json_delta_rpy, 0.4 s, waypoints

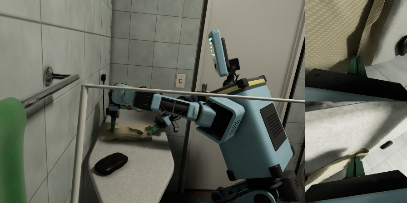R 401 325 905, 21 83 -53, -84 42 34, 3. L 560 455 905, -34 36 -87, -59 64 49, 2. Camera -317 1166 1374, 63 -74 -25, -74 -66 9

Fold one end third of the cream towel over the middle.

{"right": {"position": {"x": -0.6, "y": -0.6, "z": 0.8}, "grip": 0.39}, "left": {"position": {"x": 1.5, "y": -1.7, "z": 1.9}, "rotation": {"roll": 0.3, "pitch": -0.4, "yaw": 0.0}, "grip": 0.36}}
